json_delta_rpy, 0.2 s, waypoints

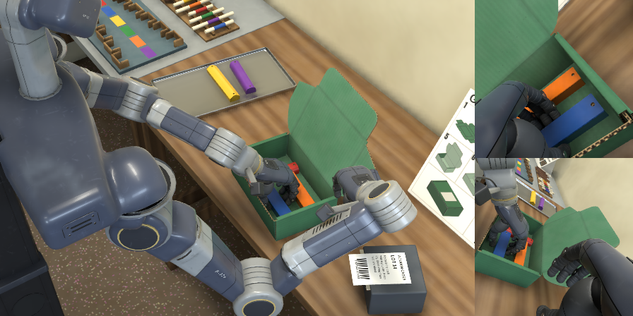R 492 -249 183, 10 24 -97, 36 90 26, 39, tips 15 20 124, 21 74 125, 4 74 126, -13 75 122, -27 77 110. L 470 -51 21, 0 0 -100, -98 19 0, 33, tips 16 -24 124, 21 -71 125, 4 -72 125, -13 -71 121, -27 -70 109. Base. Camera -173 -942 1259, 37 61 -70, 84 -55 -3

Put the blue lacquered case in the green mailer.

{"right": {"position": {"x": 0.0, "y": -0.2, "z": -0.1}, "thumb": {"thumb_x": 0.1, "thumb_y": -0.2, "thumb_z": 0.0}, "index": {"index_x": 0.0, "index_y": -0.4, "index_z": 0.4}, "middle": {"middle_x": 0.0, "middle_y": 0.2, "middle_z": 0.0}}, "left": {"position": {"x": 0.9, "y": 0.3, "z": 22.2}, "rotation": {"roll": 0.0, "pitch": -0.1, "yaw": 0.0}, "grip": 0.35, "thumb": {"thumb_x": 0.1, "thumb_y": 0.6, "thumb_z": 0.0}, "index": {"index_x": 0.0, "index_y": 0.1, "index_z": 0.0}, "middle": {"middle_x": 0.0, "middle_y": -0.3, "middle_z": 0.0}, "ring": {"ring_x": 0.0, "ring_y": 0.4, "ring_z": 0.0}, "little": {"little_x": 0.0, "little_y": -2.1, "little_z": 0.0}}, "base": {"forward": 0.4, "left": 0.4, "turn_left": 0.0}}
